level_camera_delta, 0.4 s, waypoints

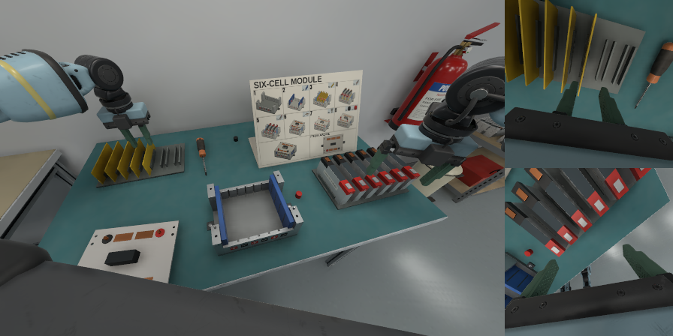R 355 314 264, 0 100 -1, 96 0 -27, 110. L -365 353 437, 0 100 -2, 97 0 25, 36. Base. Head 9 48. Camera 476, 0 74 67, 100 0 0

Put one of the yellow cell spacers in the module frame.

R500500500 L481514517501500501500 B500500500
